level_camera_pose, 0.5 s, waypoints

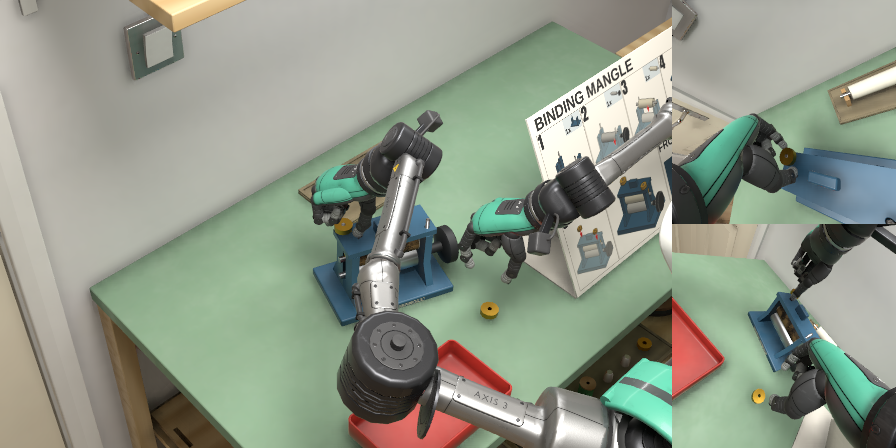R 228 1044 974, 0 100 0, -86 0 50, 26, tips 15 18 125, 16 75 126, 6 44 74, -10 40 66, -21 39 59. L 18 1012 1031, 0 100 0, 87 0 -50, 18, tips 15 -23 125, 15 -70 125, 6 -43 74, -10 -40 66, -21 -39 59. Base. Camera 1967, 0 70 71, 100 -1 0
R557761493500600500414500550026t500500500i500500500m500500500r500500500l500500500 L504753508500600500587500450018t500500500i500500500m500500500r500500500l500500500 B500500500

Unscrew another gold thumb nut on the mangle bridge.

Rr500500499 L504753508500600500542500409019i500501500l501500500
